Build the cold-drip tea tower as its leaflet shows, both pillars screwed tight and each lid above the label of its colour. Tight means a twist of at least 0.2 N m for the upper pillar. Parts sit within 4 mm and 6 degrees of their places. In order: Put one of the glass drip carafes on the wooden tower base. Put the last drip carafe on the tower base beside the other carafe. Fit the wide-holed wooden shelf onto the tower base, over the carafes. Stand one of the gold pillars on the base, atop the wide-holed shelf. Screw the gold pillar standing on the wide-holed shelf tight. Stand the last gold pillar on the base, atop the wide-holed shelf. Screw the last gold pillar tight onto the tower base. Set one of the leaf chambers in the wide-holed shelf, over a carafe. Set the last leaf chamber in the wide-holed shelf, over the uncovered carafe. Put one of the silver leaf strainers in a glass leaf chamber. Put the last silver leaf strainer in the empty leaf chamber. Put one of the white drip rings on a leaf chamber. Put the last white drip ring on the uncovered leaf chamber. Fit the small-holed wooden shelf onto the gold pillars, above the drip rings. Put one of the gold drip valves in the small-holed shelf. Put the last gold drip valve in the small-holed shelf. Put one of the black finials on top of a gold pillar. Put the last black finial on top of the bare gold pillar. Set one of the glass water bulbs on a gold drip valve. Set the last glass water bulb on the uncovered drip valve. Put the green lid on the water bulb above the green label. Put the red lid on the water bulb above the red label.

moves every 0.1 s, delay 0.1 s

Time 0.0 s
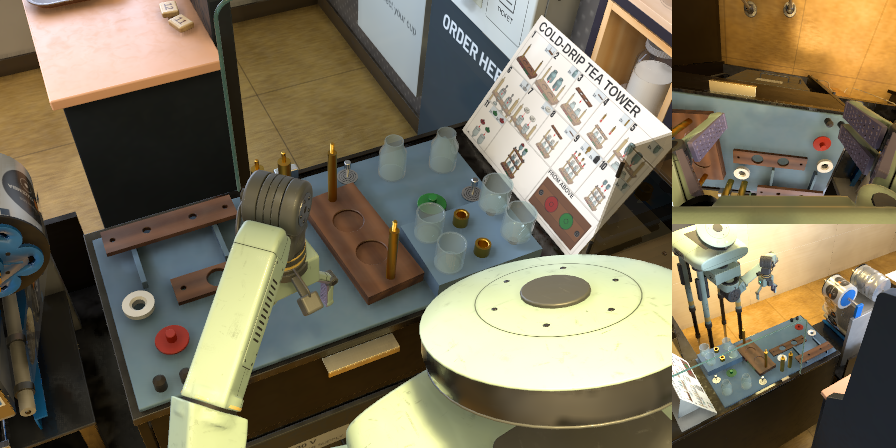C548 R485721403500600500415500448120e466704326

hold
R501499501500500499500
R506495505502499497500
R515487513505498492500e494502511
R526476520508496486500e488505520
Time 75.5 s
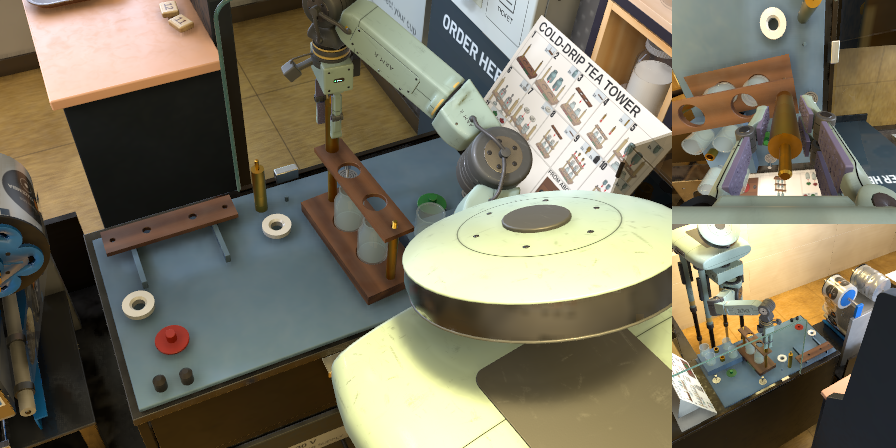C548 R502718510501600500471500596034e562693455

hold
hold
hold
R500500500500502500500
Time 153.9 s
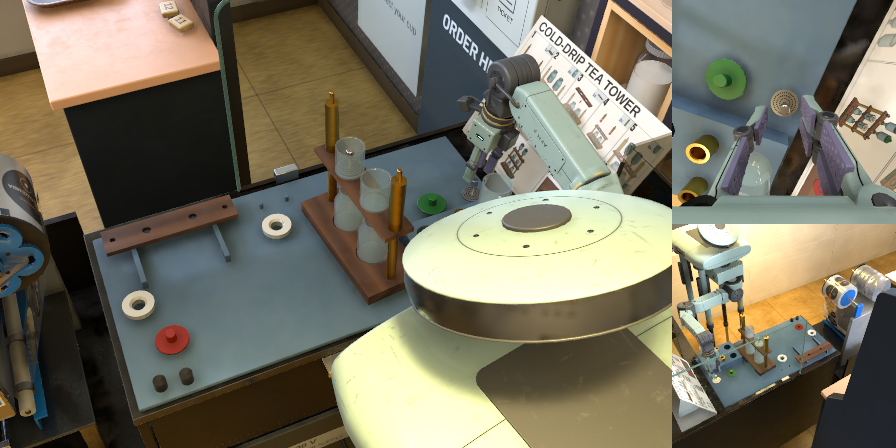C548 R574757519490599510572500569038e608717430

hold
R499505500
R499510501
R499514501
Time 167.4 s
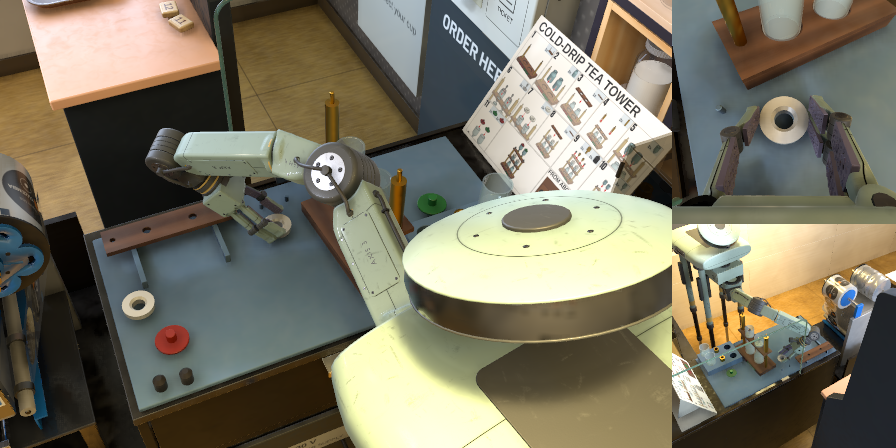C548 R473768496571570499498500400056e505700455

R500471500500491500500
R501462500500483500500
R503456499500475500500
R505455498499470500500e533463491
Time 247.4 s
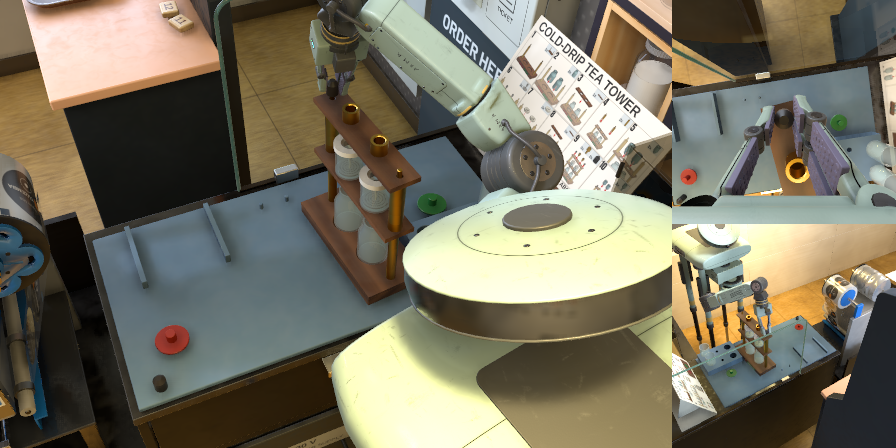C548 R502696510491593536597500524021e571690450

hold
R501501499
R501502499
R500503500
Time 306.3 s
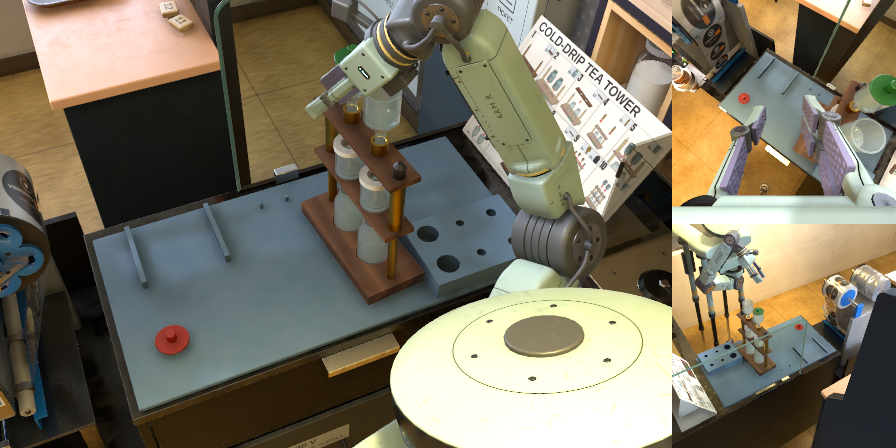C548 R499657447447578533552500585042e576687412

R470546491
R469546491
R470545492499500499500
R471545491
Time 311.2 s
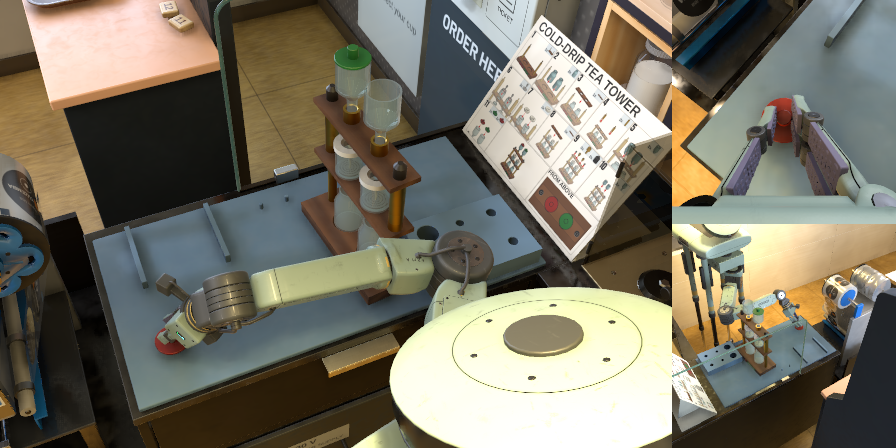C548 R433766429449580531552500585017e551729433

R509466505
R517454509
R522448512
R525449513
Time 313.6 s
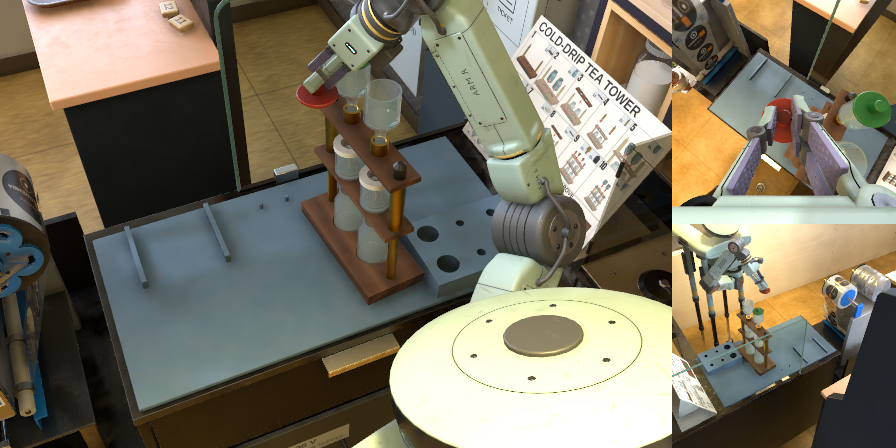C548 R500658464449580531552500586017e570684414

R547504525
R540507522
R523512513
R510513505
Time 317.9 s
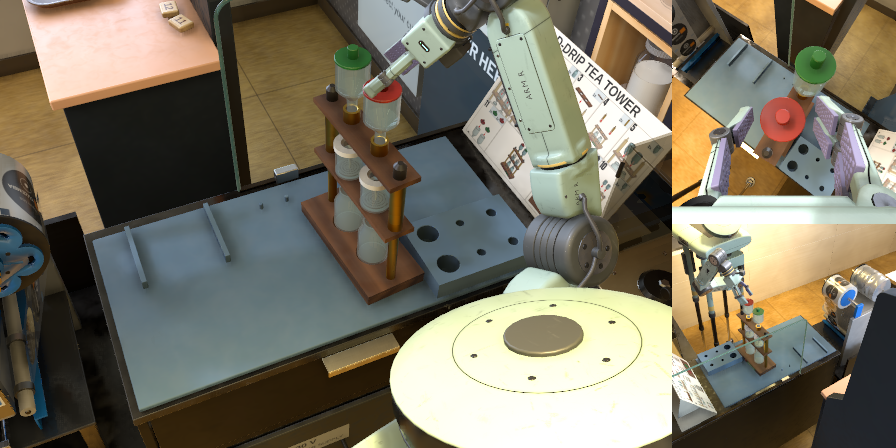C548 R522665475449580531552500585071e581690410

R501483494
R502486483
R504491470
R506495459
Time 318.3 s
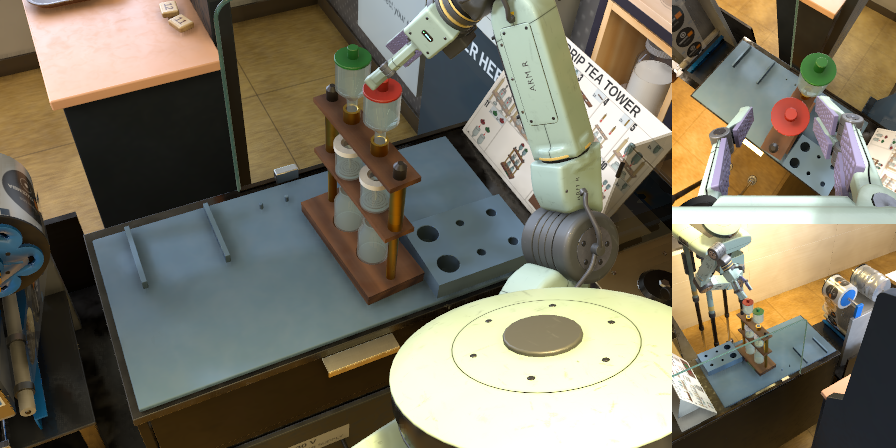C548 R522659470449580531552500585071e579685409

R507497454e525503481
R506499453
R506500455
R505502464
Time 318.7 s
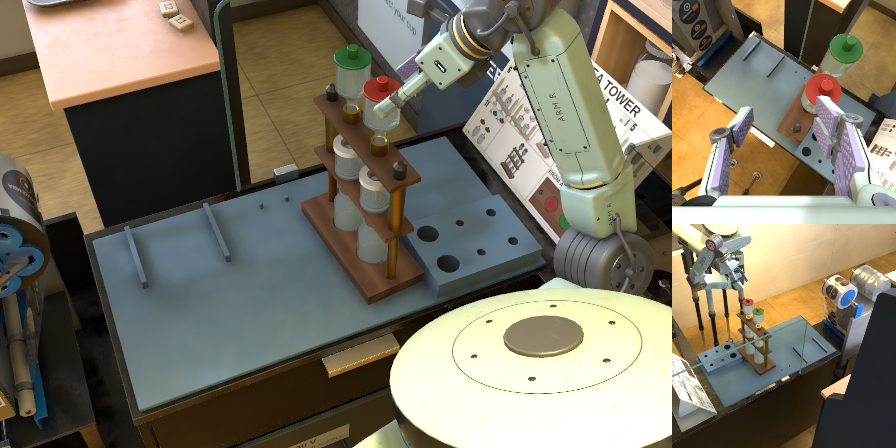C548 R525658451450580532553499585070e589687402

R504503476e513502488
R501503489e508499491
R500502496
hold
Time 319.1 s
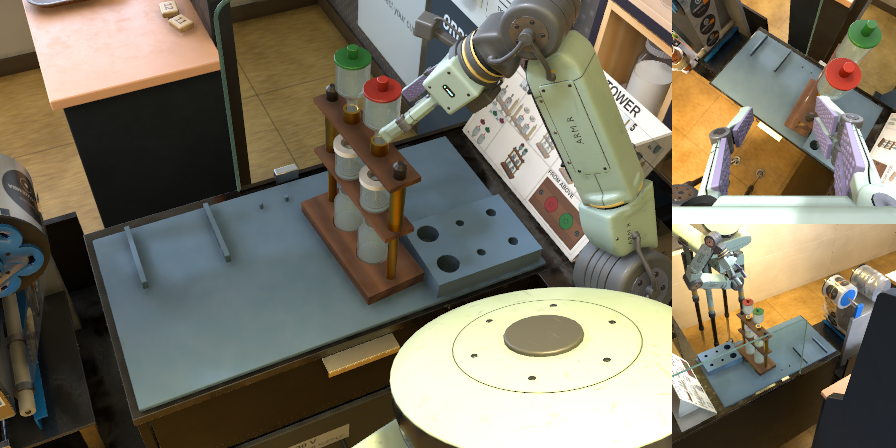C548 R526659443450580532552499585070e594688396

hold
hold
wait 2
R500500499
hold
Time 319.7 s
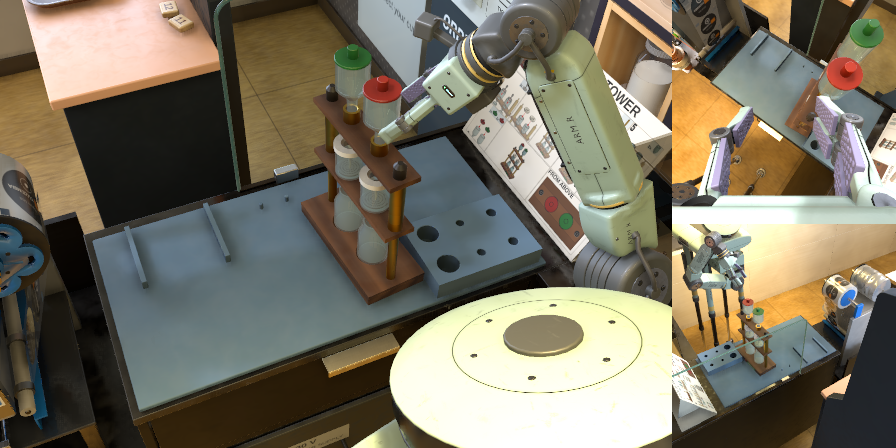C548 R526659443450580531552500585071e594688396

hold
hold
hold
hold
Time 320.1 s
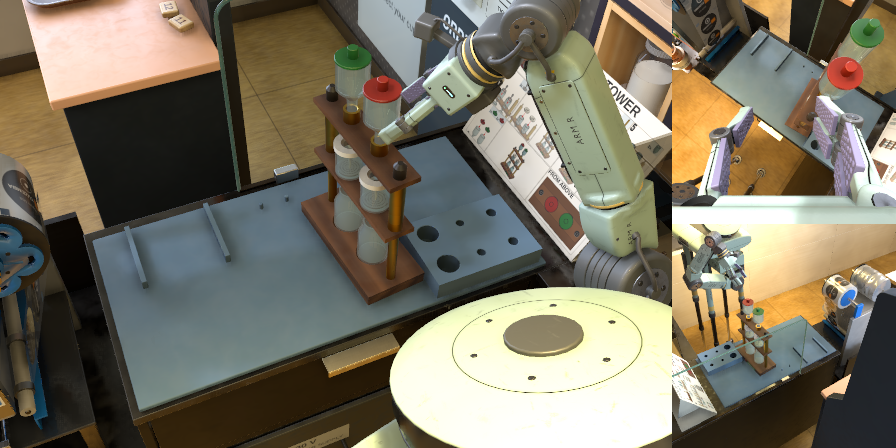C548 R526659442450580531552500585070e595688396

hold
hold
hold
hold
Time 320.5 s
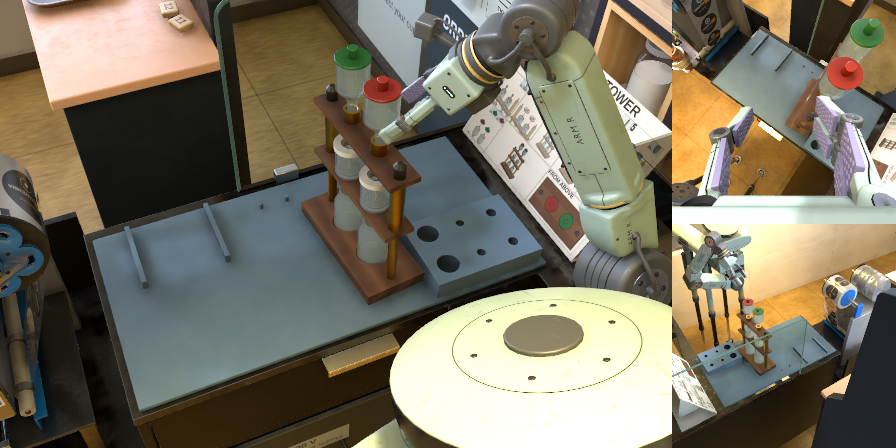C548 R526659442450580531552500585070e595688396

done
